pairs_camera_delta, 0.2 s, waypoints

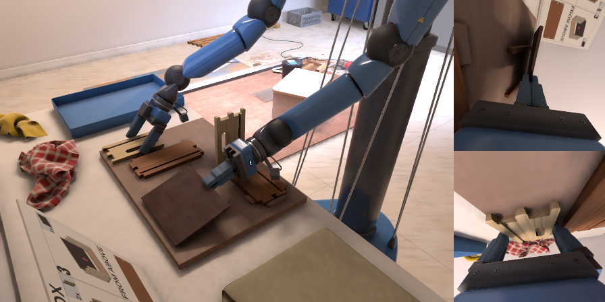R -266 -27 1076, -54 83 11, 57 46 -68, 89. L -41 77 862, -79 55 -28, -25 -69 -67, 5. Base. Camera 617, -1 -83 -56

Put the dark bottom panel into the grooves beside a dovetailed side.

R: position x=+0 y=+0 z=+0 grip=-10 | L: position x=+1 y=-2 z=-1 rotation rx=+0.4 ry=+0.4 rz=-0.5 grip=-5 | base forward=+0 left=+0 turn_left=+0.0
